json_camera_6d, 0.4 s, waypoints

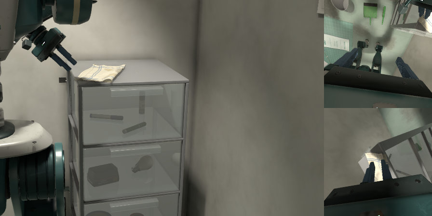R -307 -145 1437, 72 68 11, -68 67 29, 19. L -429 -275 1163, -4 95 30, 95 -6 30, 110. Camera 564, 4 -95 -29
{"right": {"position": [-0.307, -0.145, 1.437], "rotation": [-0.122, 0.286, -0.951, -0.682, 0.671, 0.289], "gripper": 0.019}, "left": {"position": [-0.429, -0.275, 1.163], "rotation": [-0.307, -0.292, 0.906, 0.951, -0.056, 0.305], "gripper": 0.110}}

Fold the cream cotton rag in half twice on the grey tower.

{"right": {"position": [-0.298, -0.174, 1.440], "rotation": [-0.310, 0.328, -0.892, -0.766, 0.470, 0.439], "gripper": 0.038}, "left": {"position": [-0.429, -0.275, 1.163], "rotation": [-0.307, -0.293, 0.906, 0.951, -0.056, 0.305], "gripper": 0.110}}
